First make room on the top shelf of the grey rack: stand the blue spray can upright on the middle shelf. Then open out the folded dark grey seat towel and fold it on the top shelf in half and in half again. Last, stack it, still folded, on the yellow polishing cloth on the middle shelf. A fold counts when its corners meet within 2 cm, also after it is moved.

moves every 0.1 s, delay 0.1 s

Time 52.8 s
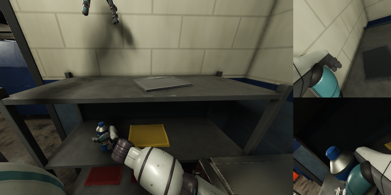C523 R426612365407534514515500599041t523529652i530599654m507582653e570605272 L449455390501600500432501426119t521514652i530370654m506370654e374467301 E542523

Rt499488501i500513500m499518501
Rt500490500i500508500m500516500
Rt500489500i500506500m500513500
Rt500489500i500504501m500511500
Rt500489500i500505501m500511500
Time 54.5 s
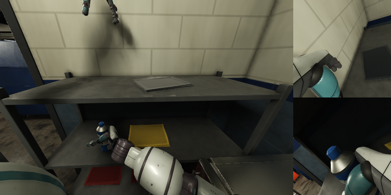C523 R426612365407534514515500599110t521496653i530633652m506620654e570605272 L449455390501600500432501426119t521514652i530370654m506370654e374467301 E542523

R509491498499500500500
R518483498i500498501
R525476497
R529473495i500498501e530474499
R531471495i500498501e532470499
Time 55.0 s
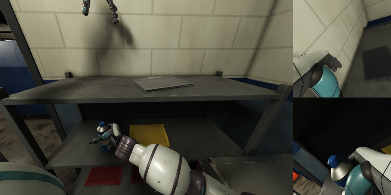C523 R432606364407534514515501599108t521496653i530629654m506620654e576600272 L449455390501600500432501426119t521514652i530370654m506370654e374467301 E542523

R531470496i500498501
R531470494i500497500
R529471490i500498500
R525473480i500498500e529477489
R519475468i500498500e527483486
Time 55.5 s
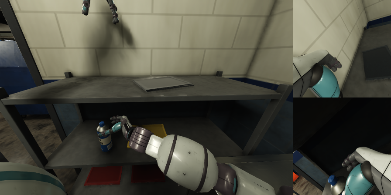C523 R449590360407534514515501599106t521496653i530625655m506620654e593586269 L449455390501600500432501426119t521514652i530370654m506370654e374467301 E542523

R511479457i500497500
R505484450
R502486448i500498500e515505485
R502486448
R502485447
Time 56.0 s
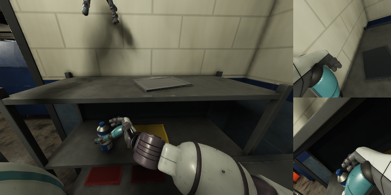C523 R455579338407534514516500599104t521496653i530621655m506620654e604585260 L449455390501600500432501426119t521514652i530370654m506370654e374467301 E542523

R502486448e510502488
R502487452e509497491
R501489459e506498494
R500492471e504500496
R500496482e501500498
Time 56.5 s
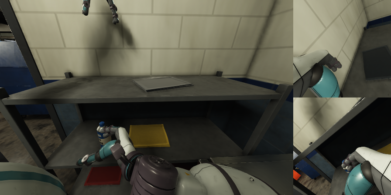C523 R456572313407534514516500599104t521496653i530620655m506620654e609586255 L449455390501600500432501426119t521514652i530370654m506370654e374467301 E542523

Re500499499
R499500498
hold
R500500500
Re498502499 L500499500
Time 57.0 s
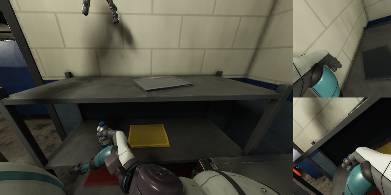C523 R456570308407534514515501599104t521496653i530620655m506620654e610586254 L449455390501600500432501426119t521514652i530370654m506370654e374467301 E542523

R500496500500500499500e492517496 L500496499e498501505
R500490500e484530492 L499490499e497500509
R499484500e480529489 L498485499e497496510
R499480500e480521488 L499479499e498489508
R500475499e479514489 L500474498e499484507
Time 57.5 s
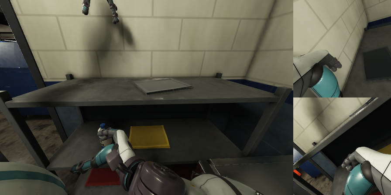C523 R456570309407535514515501599104t521496653i530620655m506620654e605599252 L449454390501600500432501426119t521514652i530370654m506370654e374471304 E542523

R500471499e478509491 L499470498501500499500e501480505
R500473500501500500500e482501492 L499473499e500480503
R500477500e487495492 L499477500e499480502
R500479500e489493491 L499479500e499480501
R500480500e489491491 L499480499e498480501
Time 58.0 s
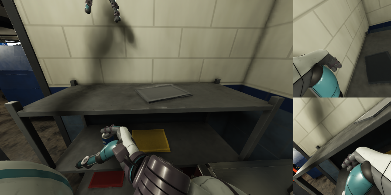C523 R459569311407535514515500599104t521496653i530620655m506620654e598614250 L451453393502600501432502426119t521514652i530370654m506370654e377473309 E542523

R499479500e489489491 L499478498e498480500
R499477500e489488491 L499477498e498478500
R500477500e490486491 L499477499e498477499
R500479500e492485489 L499479500e497479499
R500480500501500499500e492484488 L500479500501500500500e496479498
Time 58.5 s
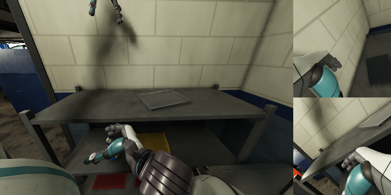C523 R462570315407535514515500599104t521496653i530620655m506620654e596621249 L453454395502600501432502426119t521514652i530370654m506370654e380475313 E542523

R500479500e492483487 L500479499e495478497
R500478499e491483486 L499478499e496476497
R499479499e491482485 L499478499500500499500e496476497
R499479500e491482484 L500479500e497475496
R500479500e490483483 L501480501500500500500e498475496
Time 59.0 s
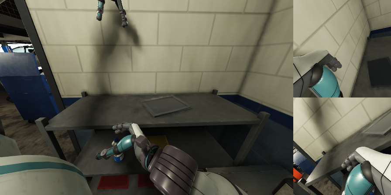C523 R467573321408536514515499599104t521496653i530620655m506620654e597626249 L459457401502600502432503426119t521514652i530370654m506370654e384477318 E542523

R501482500499501501500e489485481 L502483502e499476497
R501487500e489487478 L504489504e499479498
R501493501499500501500e489494479 L505496505499500501500e500484500
R501499502499500501500e488504486 L505502506e502493503
Re491509494 L504505505
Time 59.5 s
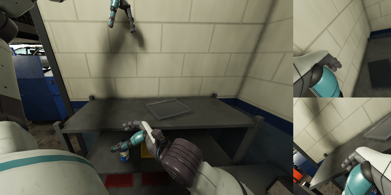C523 R476578330407535514515500599104t521496653i530620655m506620654e600630248 L468462412501600500432501426119t521514652i530370654m506370654e392476326 E542523

hold
hold
hold
E499500
L499498498 E487500
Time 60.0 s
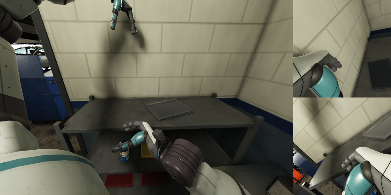C523 R476578330407535514515501599104t521496653i530620655m506620654e598632246 L469463412501600500432501426119t521514652i530370654m506370654e392476326 E542523

E463501
L500500501 E431502
E399503
E372503
E353503
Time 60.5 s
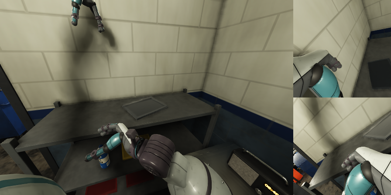C524 R446578318407535486485501599104t521496653i530620655m506620654e587632274 L416463395501600501457501410119t521514652i530370654m506370654e367476290 E525524

E344503
E346504
E358504
E379503
E409502
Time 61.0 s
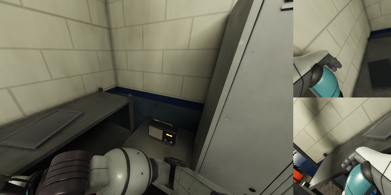C525 R397578253445535424419501559104t521496653i530620655m506620654e528631322 L321462285500600501534501406119t521514652i530370654m506370654e362476176 E480525

E444501
hold
hold
hold
hold
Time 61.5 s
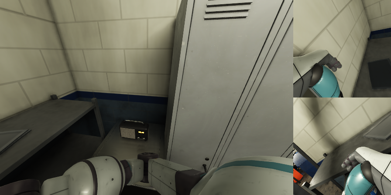C525 R394578226466535413407501537104t521496653i530620655m506620654e502631326 L312462237500600501557501418119t521514652i530370654m506370654e379475143 E465525

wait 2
E502500
E515502
E541506
E574510
E607514
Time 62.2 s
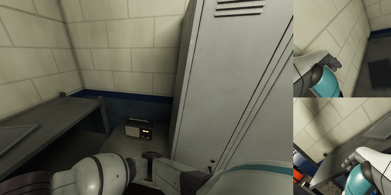C526 R394577235458535416411501545104t521496653i530620655m506620654e511631325 L314462254500600501549501413119t521514652i530370654m506370654e372475154 E470526

E630517
E642519
E640519
E624517
E596513
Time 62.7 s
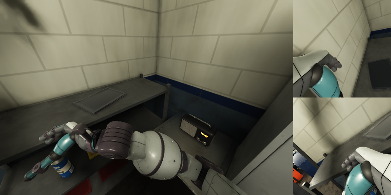C531 R423575301415535461459501591104t521496653i530620655m506620654e571629297 L373460366501600501483501401119t521514652i530370654m506370654e355473252 E509531

E560508
hold
hold
hold
hold
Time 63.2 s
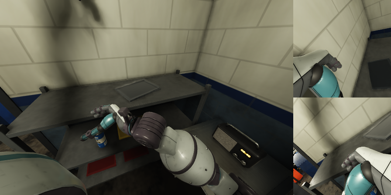C533 R446574319407535486485501599104t521496653i530620655m506620654e587628276 L415459396501600501457501410119t521514652i530370654m506370654e367472290 E525533

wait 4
R500501501501499499500
R500503502502498498500
R500504503503497496500
R500505504504496495500e505492506
R501505505506496494500e505491506
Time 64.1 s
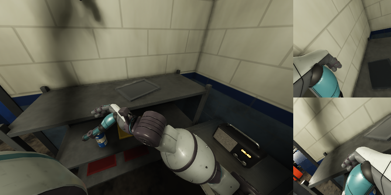C533 R446575320409538484483499598104t521496653i530620655m506620654e589626277 L415459396501600501457501410119t521514652i530370654m506370654e367472291 E525533

R501507505507495493500e507488508
R502507507508494492500e510483510
R503509509509492491500e511481511
R505508510510492490500e512478512
R507508513511491489500e513476512
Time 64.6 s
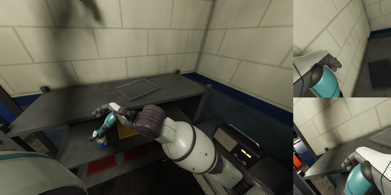C533 R447580323417552481471489595104t521496653i530620655m506620654e593619281 L415459396501600501457501410119t521514652i530370654m506370654e367472290 E525533

R508507514512491489500e513473513
R510506516512490489500e514471513
R512505517513489489500
R514503520514489489500
R516502522514489488500
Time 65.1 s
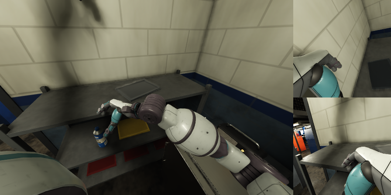C533 R453584331433572482452477584104t521496653i530620655m506620654e600604288 L415459396501600501457501410119t521514652i530370654m506370654e367472290 E525533

R519500524514489488500
R522499527514489489500e516462509
R525499530514489489500e516463506
R529499532515490489500e516464504
R532498533515490489500e516466502
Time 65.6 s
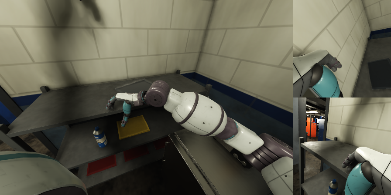C533 R464585345453588491430470565104t521496653i530620655m506620654e608585293 L415459396501600501457501410119t521514652i530370654m506370654e367472290 E525533

R535497534514490489500e515467500
R538493535514490489500e515467499
R539490535514491490500e514467498
R540489534514491490500e514469497
R540484534514491491500e513467496
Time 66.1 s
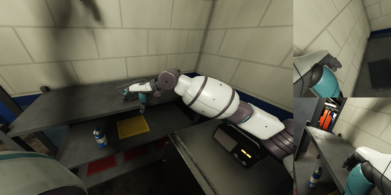C533 R484583363471595508415471543104t521496653i530620655m506620654e616568293 L415459396501600501457501410119t521514652i530370654m506370654e367472291 E525533

R540481532514491492500e512467495
R540479530514491492500e512469494
R539477529514491493500e511470494
R538474528514492493500e510470493
R537473526513493494500e509471493
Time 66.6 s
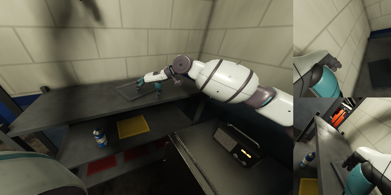C533 R506573381482594529405476520104t521496653i530620655m506620654e623552290 L415459396501600501457501410119t521514652i530370654m506370654e367472291 E525533

R535472524513493494500e508473492
R534472522513494495500e508476492
R532470520512494495500e507476492
R530472517511495496500e506478492
R527473515511495496500e506480492
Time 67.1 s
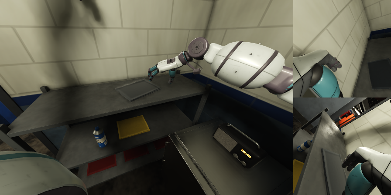C533 R525557394487586549402483503104t521496653i530620655m506620654e627538286 L415459396501600501457501410119t521514652i530370654m506370654e367472291 E525533

R500500501500500500500
hold
R501499500
hold
hold
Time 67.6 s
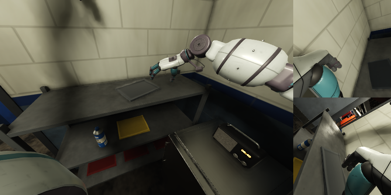C533 R526557395486586549401483502104t521496653i530620655m506620654e627538286 L415459396501600501457501410119t521514652i530370654m506370654e367472291 E525533

R499500500e500505501
Re497519504
Re494533507
Re490538508
Re488538509
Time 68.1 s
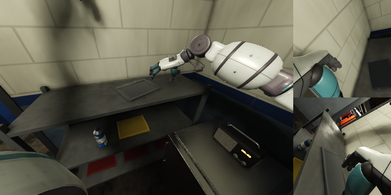C533 R526556395486586549401483502104t521496653i530620655m506620654e626545288 L415459396501600501457501410119t521514652i530370654m506370654e367472290 E525533

R500499501501500500500e486537509
Re483538509
Re480537509
Re477535510 L500500500
Re475535510
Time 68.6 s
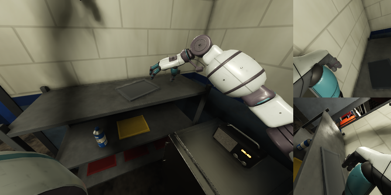C533 R526556395486586550402483502104t521496653i530620655m506620654e618565292 L415459396501600501457501410119t521514652i530370654m506370654e367472290 E525533

R500500500e472533510
Re470531510
Re467529510
Re465528509
Re466523508
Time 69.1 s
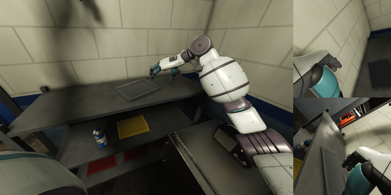C533 R526557395486586549402482502104t521496653i530620655m506620654e603583297 L415459396501600501457501410119t521514652i530370654m506370654e367472290 E525533

R500500500e478513505
hold
R500499500
hold
hold
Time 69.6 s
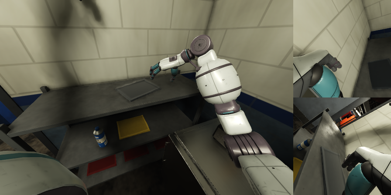C533 R526557395486586549402483502104t521496653i530620655m506620654e593590299 L415459396501600501457501410119t521514652i530370654m506370654e367472291 E525533

R507499506503499499500e511493498
R515498512506498498500e523485495
R526497518508497497500e531479492
R532497522510496496500e526481493
R534497523511496496500e517488495
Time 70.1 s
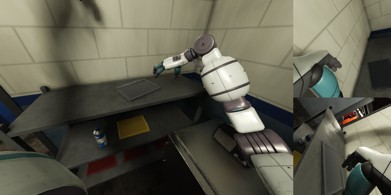C533 R534556401488582557401487498104t521496653i530620655m506620654e601584298 L415459396501600501457501410119t521514652i530370654m506370654e367472290 E525533

R530497522511496497500
R523497517509497498500
R515497512506498498500
R507498506
R502499502501500499500
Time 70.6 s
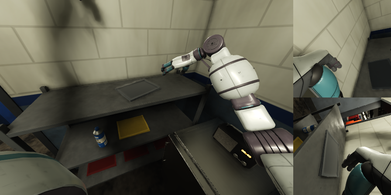C533 R546554410488573568401492490104t521496653i530620655m506620654e606580296 L415459396501600501457501410119t521514652i530370654m506370654e367472290 E525533

hold
hold
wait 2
L498501500
R500500499 L496501499500499499500
L495502499500498498500
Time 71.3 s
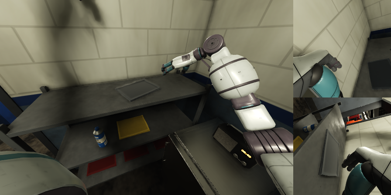C533 R546554410488573568401493490104t521496653i530620655m506620654e606580296 L415459396501600501457501410119t521514652i530370654m506370654e367472290 E525533

L493503500500498498500
L492504500500497497500e494504495
L490505500500497497500e492505493
L489506499500496497500e491507494
L488507499500496496500e490509495
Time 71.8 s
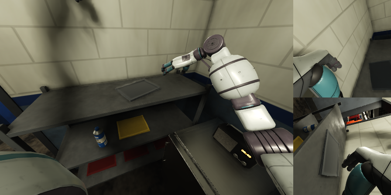C533 R546554410488573568401493490104t521496653i530620655m506620654e606580296 L411461396505600501461503408119t521514652i530370654m506370654e364475289 E525533

L487510500500496495500e489511494
L486509500500495494500e487512493
L485510500500495494500e487513494
L485512500500495494500e486515493
L486515501500494493500e486517493
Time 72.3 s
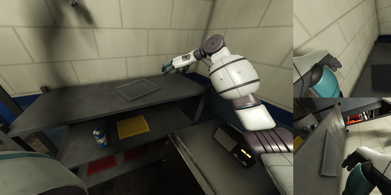C533 R547553410488572568401493490104t521496653i530620655m506620654e606580296 L405465395515599502470506405119t521514652i530370654m506370654e358481285 E525533

L486514501500494492500e485519493
L488516501499495492500e486519494
L489518502499495492500e486520495
L490519503499495491500e486522495
L492521503499495490500e486525496
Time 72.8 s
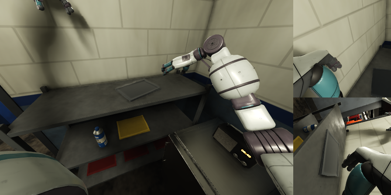C533 R547554410488572568401493490104t521496653i530620655m506620654e607580296 L399474396528596503480509402119t521514652i530370654m506370654e350491282 E525533

L495521504499495490500e487525497
L498521505498495490500e489524499
L501522505498496490500e489526500
L504523506498496489500e490528502
L507522506498497489500e491528503
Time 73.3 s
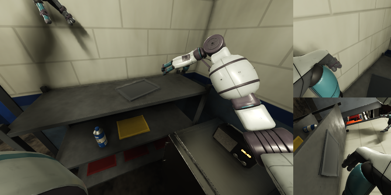C533 R547554410488573568401493490104t521496653i530620655m506620654e607580296 L398485399546589504491509401119t521514652i530370654m506370654e343504281 E525533

L510524507498497489500e493527506
L513523507498498490500e494529507
L516523508497499491500e496528509
L518523508497500492500e498527512
L518525508498500493500e498526510
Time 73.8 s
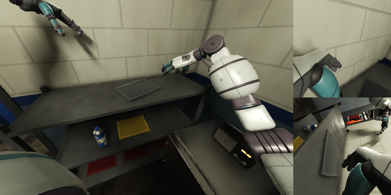C533 R547554410488573568401493490104t521496653i530620655m506620654e607580296 L404496402562579503497506400119t521514652i530370654m506370654e340519284 E525533

L519527508498501495500e500526512
L519526508498502497500e502524515
L520529508498503500500e504524518
L521529508499504501500e505521518
L522530508499505503500e506517517
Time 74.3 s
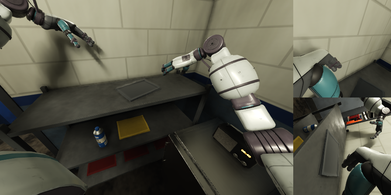C533 R547554410488572568401493490104t521496653i530620655m506620654e607580296 L415510407568574498495503400119t521514652i530370654m506370654e340533291 E525533

L523529508499506504500e507517519
L524527508500506505500
L526524507501506505500
R500500500 L527524506501506506500
L528522505501507506500e511511521
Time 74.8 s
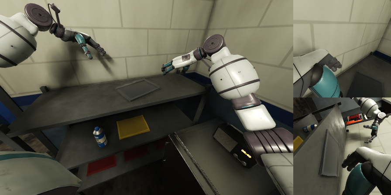C533 R546554410488573568401493490104t521496653i530620655m506620654e606580296 L427525410561578491484501401119t521514652i530370654m506370654e344541300 E525533

L530519505501507507500e512506521
L531516504501507507500e513503521
L532515503502507507500e513502520
L532515502502507507500e513501519
L530511501503506507500e513498518
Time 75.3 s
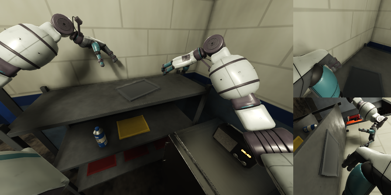C533 R547554410488573568401493490104t521496653i530620655m506620654e607580296 L443535412550585486472501404119t521514652i530370654m506370654e351544312 E525533

L529510501503506508500e512497516
L528508500503506508500e513495517
L527506499503506508500e513494516
L526505499504506508500e512493514
L525503499504506507500e512492513
